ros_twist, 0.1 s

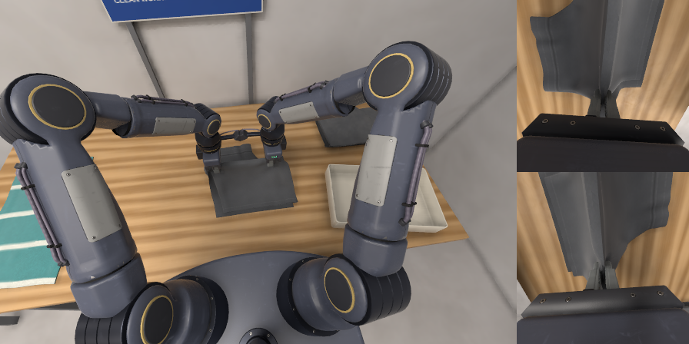R 479 -111 129, 1 0 -100, 100 0 1, 8. L 478 72 128, 0 1 -100, -100 0 0, 7. Base. Head -8 58. Camera 42 -10 778, 52 -7 -85, -14 -99 0

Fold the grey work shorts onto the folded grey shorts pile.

right_twist: {linear: {x: 0.001, y: 0.003, z: 0.031}, angular: {x: 0.00, y: -0.04, z: -0.04}}
right_gripper: {position: 0.005}
left_twist: {linear: {x: 0.001, y: -0.002, z: 0.036}, angular: {x: -0.01, y: -0.04, z: 0.00}}
left_gripper: {position: 0.005}
cmd_vel: {linear: {x: 0.000, y: 0.000}, angular: {z: 0.00}}
head: {pan: 0.00, tilt: 0.00}
